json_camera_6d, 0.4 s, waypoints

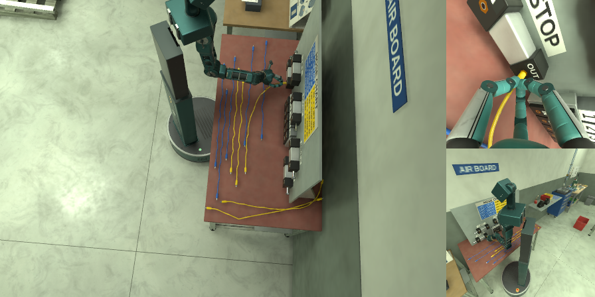R 374 -429 2282, 85 20 49, 22 71 -67, 0, tips 0 -9 152, 0 0 149, -9 5 154. Base. Camera 2122, 3 -30 -95
{"arm": {"position": [0.374, -0.429, 2.282], "rotation": [0.477, -0.677, -0.561, 0.218, 0.710, -0.670], "gripper": 0.000, "thumb": [0.000, -0.009, 0.152], "index": [0.000, 0.000, 0.149], "middle": [-0.009, 0.005, 0.154]}, "base": [0.000, 0.000, 0.000]}

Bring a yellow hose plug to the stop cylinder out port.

{"arm": {"position": [0.381, -0.428, 2.282], "rotation": [0.463, -0.680, -0.568, 0.208, 0.706, -0.677], "gripper": 0.023, "thumb": [0.000, 0.011, 0.140], "index": [-0.020, -0.012, 0.132], "middle": [0.020, -0.012, 0.131]}, "base": [0.000, 0.000, 0.000]}
